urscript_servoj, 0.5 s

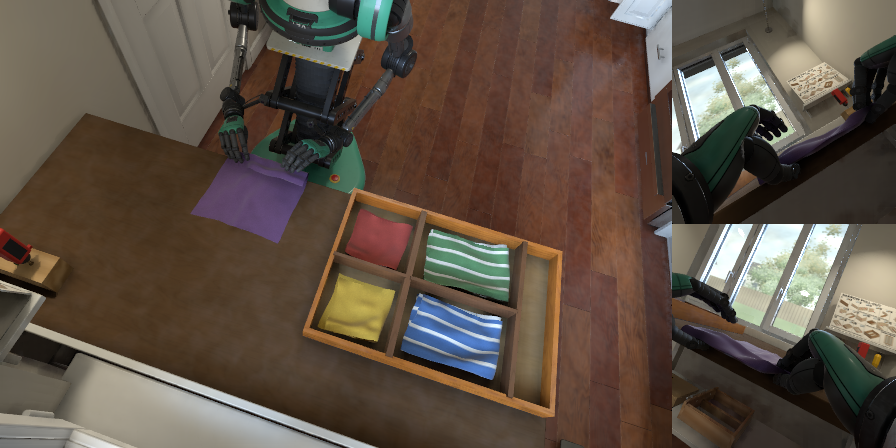R joints -22 12 -11 116 -47 15 63, 428 -74 745, 66 49 -57, 59 12 80, 0, tips 14 34 126, 22 47 125, 3 51 127, -13 49 123, -27 49 109. L joints -20 13 -16 110 -7 29 10, 432 72 760, 85 -38 -37, -34 15 -93, 55, tips 15 -12 124, 21 -82 126, 4 -81 126, -12 -82 122, -28 -84 109. Torso joints 189. Base. Camera 1098 355 1764, -47 -8 -88, -30 95 7
servoj([-0.3778, 0.2135, -0.1949, 2.0307, -0.8259, 0.2644, 1.0980]) # right
rq_move(255) # right
set_thumb([0.014, 0.034, 0.126]) # right
set_index([0.022, 0.047, 0.125]) # right
set_middle([0.003, 0.051, 0.127]) # right
set_ring([-0.013, 0.049, 0.123]) # right
set_little([-0.027, 0.049, 0.109]) # right
servoj([-0.3456, 0.2208, -0.2735, 1.9140, -0.1211, 0.5018, 0.1668]) # left
rq_move(110) # left
set_thumb([0.015, -0.012, 0.124]) # left
set_index([0.021, -0.082, 0.126]) # left
set_middle([0.004, -0.081, 0.126]) # left
set_ring([-0.012, -0.082, 0.122]) # left
set_little([-0.028, -0.084, 0.109]) # left
set_torso([0.189])
set_base([0.000, 0.000, 0.0000])

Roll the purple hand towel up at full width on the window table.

servoj([-0.3757, 0.2131, -0.1951, 2.0248, -0.8251, 0.2628, 1.0995]) # right
set_thumb([0.016, 0.049, 0.122]) # right
set_index([0.021, 0.042, 0.123]) # right
set_middle([0.004, 0.044, 0.123]) # right
set_ring([-0.012, 0.048, 0.122]) # right
set_little([-0.027, 0.050, 0.109]) # right
servoj([-0.3552, 0.2040, -0.2715, 1.8719, -0.1220, 0.5483, 0.1499]) # left
rq_move(161) # left
set_thumb([0.015, -0.021, 0.124]) # left
set_index([0.021, -0.071, 0.126]) # left
set_middle([0.004, -0.070, 0.126]) # left
set_ring([-0.012, -0.072, 0.122]) # left
set_little([-0.028, -0.074, 0.109]) # left
